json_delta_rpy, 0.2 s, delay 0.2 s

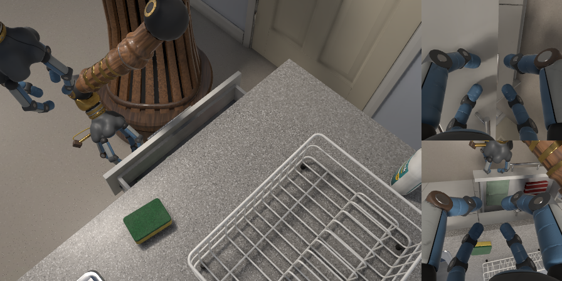R 703 -76 470, -6 22 -97, 2 97 22, 50, tips 0 -35 179, 35 0 179, 0 35 179, -35 0 179. L 649 18 18, 50 50 -70, 14 -85 -51, 58, tips 0 40 179, 38 1 179, -1 -38 178, -40 0 179. Camera 1208 284 1155, -49 0 -87, -2 100 1

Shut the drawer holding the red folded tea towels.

{"right": {"position": {"x": -0.2, "y": -0.4, "z": 0.0}}, "left": {"position": {"x": 26.5, "y": 26.4, "z": 0.0}, "grip": 0.32}}
